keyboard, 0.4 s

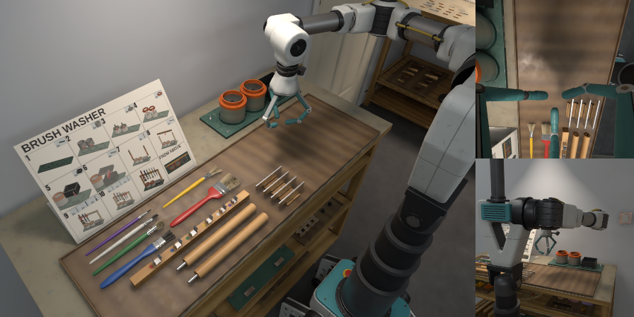R 143 727 843, 0 100 0, 32 0 -95, 29, tips 0 -20 168, 19 11 168, -19 11 168. Base. Camera 851, 1 72 70, 100 -2 0

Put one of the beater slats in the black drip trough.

> a19 f11 s70 q15 x14 thumb 0 3 0 index -5 -3 -1 middle 4 -2 -2
